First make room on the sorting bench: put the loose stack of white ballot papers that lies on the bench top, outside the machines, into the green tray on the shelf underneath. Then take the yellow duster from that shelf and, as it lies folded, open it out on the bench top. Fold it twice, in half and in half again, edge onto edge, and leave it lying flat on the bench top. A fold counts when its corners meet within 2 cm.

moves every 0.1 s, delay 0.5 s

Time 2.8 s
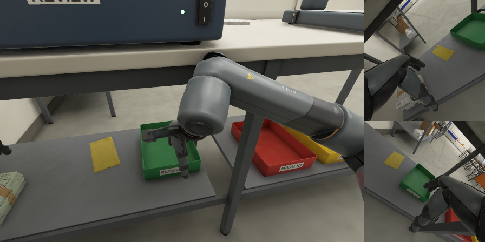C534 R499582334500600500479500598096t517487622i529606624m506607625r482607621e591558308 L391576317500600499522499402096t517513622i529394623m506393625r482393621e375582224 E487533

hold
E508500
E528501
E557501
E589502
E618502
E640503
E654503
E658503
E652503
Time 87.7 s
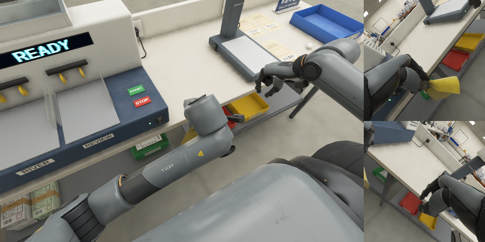C556 R571614358500600500444500583004t517532624i525561625m506544575r487540567e616571254 L513626333499600500514500401000t517464624i524449625m506450624r486457556e445606257 E472556

R484498518501497500500 L488503530e491472518
R483498518501496500500 L487503530e493472516
R483498518500496500500 L487503528e496472515
R485498517500496500500 L486502528e498473514
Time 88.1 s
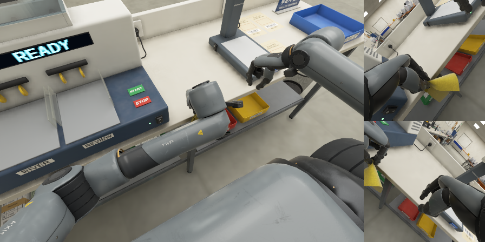C556 R565612366500600499439501579004t517532624i525561625m506544575r487540567e617570265 L513628346499600500514500401000t517464624i524449625m506450624r486457556e443595269 E472556

R491499510 L485502529e501474512
R497499503 L486503528e505475511
L486502527e509478510
L486502527e512480508
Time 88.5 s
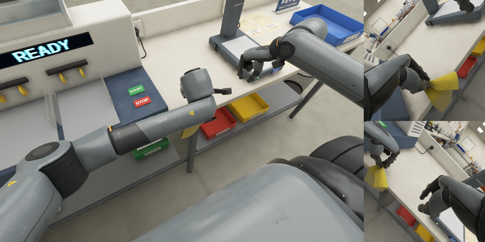C556 R558612374500600500435501576004t517532624i525561625m506544575r487540567e615567276 L509629359499600500513500401000t517464624i524449625m506450624r486457556e440583277 E472556

L487504525e515484506
L489505523e519490503
L490505518500500500500e518495501
L492505514e517497500
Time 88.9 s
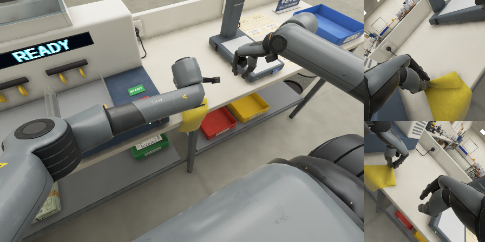C556 R555611378501600500432501574004t517532624i525561625m506544575r487540567e614565282 L503631372500600500513500401000t517464624i524449625m506450624r486457556e441571282 E472556

L496503508e511498499
hold
hold
hold
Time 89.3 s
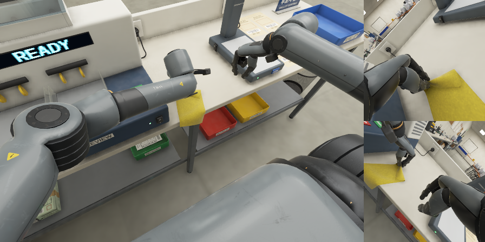C556 R555611378500600500433501574004t517532624i525561625m506544575r487540567e614566282 L497632382500600500513500401000t517464624i524449625m506450624r486457556e448564284 E472556

hold
hold
hold
hold
Lt502478492i499512495
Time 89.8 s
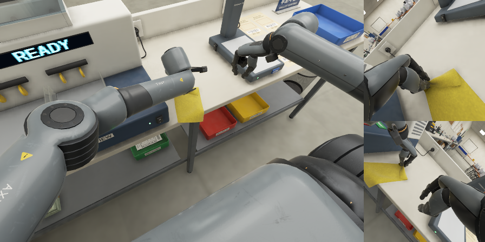C556 R555611378500600500433500574004t517532624i525561625m506544575r487540567e614565282 L496633385500600500513500401000t517464624i524449625m506450624r486457556e453563285 E472556

Lt502487495i500505498m500501498r500501503
Lt501499498i501492501m500491500r500503506
Lt500507500i501492499m500486501r500501506
Lt500509500i501488499m500487501r500502507
Lm500493500r500501505
Lt500503500m500498500
Li500499500
hold
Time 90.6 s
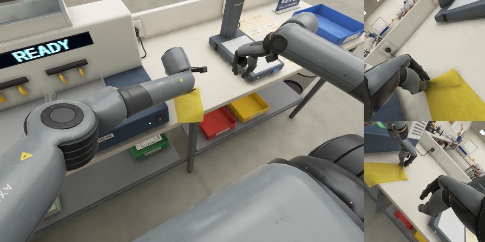C556 R555611378500600500433500574004t517532624i525561625m506544575r487540567e614566282 L496633385500600500513500401001t517462623i524445625m506445624r487459561e453563285 E472556

hold
L499493501t500497500i500502500m500503500
L499485501t500495499i500501500m500502499e495485504
L498481501t500498500m500502500e492481504
L497481500t500496499i500501500m500502499
L494482496t501490497i500505499m500505498r500499498
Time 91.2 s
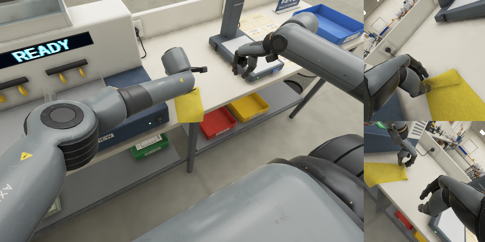C556 R555611378500600500433500574004t517532624i525561625m506544575r487540567e614566282 L496633385500600500513500401019t517471624i525436624m506436625r487460566e453563285 E472556

L491481492t500499500i500501500m500501500r500499500
R499500500 L487481488t501495498i500503499m500502499r500500499
L487481487t499506502i500498501m500497502r500500501
L492488492m500498501
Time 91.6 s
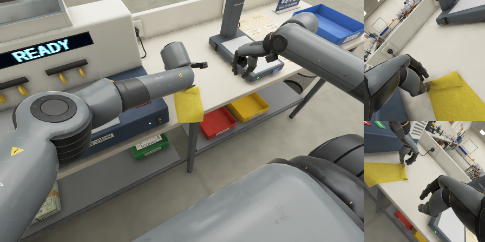C556 R555611378500600500433500574004t517532624i525561625m506544575r487540567e614566282 L495628386500600501513501401014t517468623i525437624m506438624r487460566e451559286 E472556

L497496497r500500501
hold
hold
L505513499505504500500
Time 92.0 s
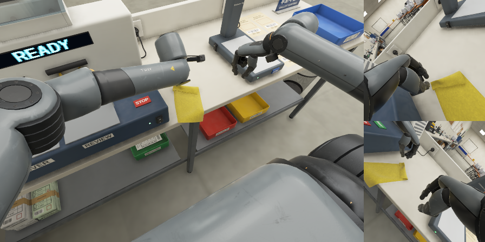C556 R555611378500600500432500574004t517532624i525561625m506544575r487540567e614565282 L492620383500600501513501401006t517463622i525440624m506440623r487459566e441552286 E472556

L510525498509508500500
L511529498510509500500
L510527498509508500500
L506522498506505500500
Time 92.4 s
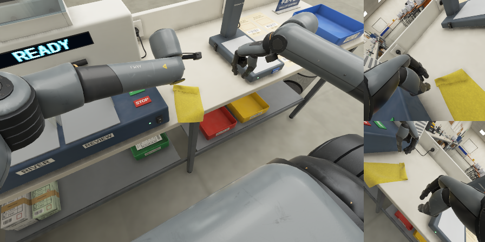C556 R555611378500600500433500574004t517532624i525561625m506544575r487540567e614565282 L490617381500600500513500401012t516467624i525438625m506439624r487459566e436550286 E472556

L502516499
L500513500
L500512500
L500507500
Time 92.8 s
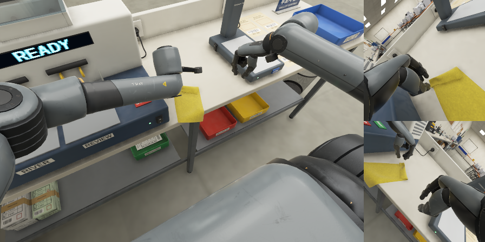C556 R555611378500600500433500574004t517532624i525561625m506544575r487540567e614565282 L493625381500599511504511401013t516468624i525438625m506439624r487460566e435556286 E472556

hold
hold
hold
L500501499501500500500
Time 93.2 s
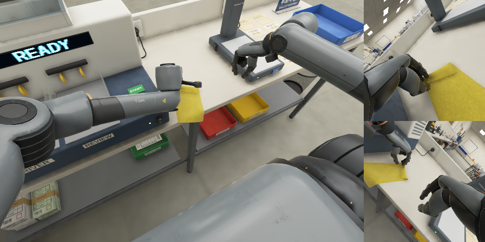C556 R555611378500600500433500574004t517532624i525561625m506544575r487540567e614565282 L494633381500599516500516401013t516468624i525438625m506439624r487460566e435562285 E472556

hold
L500501500501500500500
hold
hold
